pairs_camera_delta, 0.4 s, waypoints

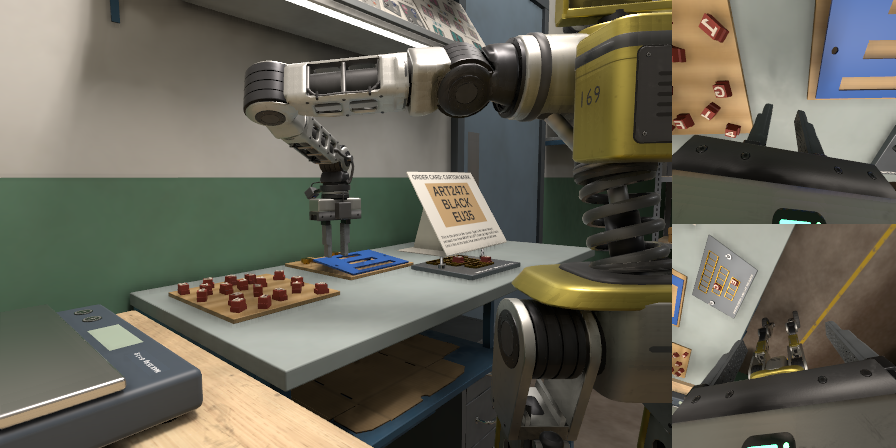R 554 -247 967, 2 100 9, 100 -1 -4, 110. L 1 62 963, 2 100 9, 87 -6 49, 32. Base. Camera 227, -2 -100 -9

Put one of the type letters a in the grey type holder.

R: position x=+0 y=+0 z=+0 | L: position x=-150 y=+21 z=-49 rotation rx=+0.2 ry=+3.9 rz=+0.6 | base forward=+0 left=+0 turn_left=+0.0
